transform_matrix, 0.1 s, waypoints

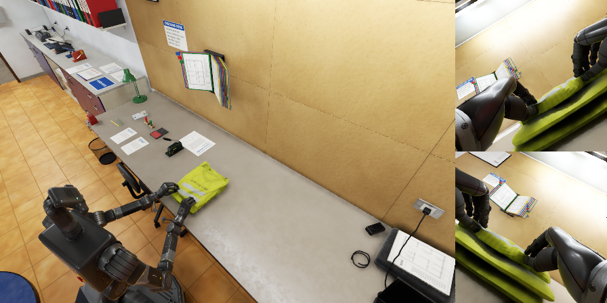R 581 -84 69, 90 6 -42, 42 3 91, 1, tips 16 36 126, 22 52 126, 4 53 126, -13 48 122, -28 49 109. L 614 56 70, 78 -46 -42, -37 22 -91, 3, tips 14 -34 126, 20 -51 126, 4 -52 126, -13 -49 123, -28 -49 109. Base. Camera -72 -828 1359, 62 40 -68, 50 -87 -6
right matrix: -0.073 0.421 0.904 0.581 0.997 0.032 0.065 -0.084 -0.002 0.906 -0.422 0.069; gripper: 0.001; thumb: 0.016 0.036 0.126; index: 0.022 0.052 0.126; middle: 0.004 0.053 0.126; ring: -0.013 0.048 0.122; little: -0.028 0.049 0.109
left matrix: -0.512 -0.365 0.777 0.614 -0.859 0.215 -0.465 0.056 0.002 -0.906 -0.424 0.070; gripper: 0.003; thumb: 0.014 -0.034 0.126; index: 0.020 -0.051 0.126; middle: 0.004 -0.052 0.126; ring: -0.013 -0.049 0.123; little: -0.028 -0.049 0.109
base: 0.000 0.000 0.000

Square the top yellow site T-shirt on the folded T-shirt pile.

right matrix: -0.072 0.424 0.903 0.571 0.997 0.030 0.066 -0.082 0.000 0.905 -0.426 0.070; gripper: 0.000; thumb: 0.017 0.059 0.117; index: 0.020 0.040 0.121; middle: 0.005 0.047 0.123; ring: -0.012 0.048 0.122
left matrix: -0.511 -0.368 0.776 0.605 -0.859 0.216 -0.464 0.059 0.003 -0.904 -0.427 0.070; gripper: 0.000; thumb: 0.017 -0.059 0.117; index: 0.020 -0.039 0.121; middle: 0.004 -0.047 0.123; ring: -0.013 -0.046 0.122; little: -0.028 -0.050 0.109
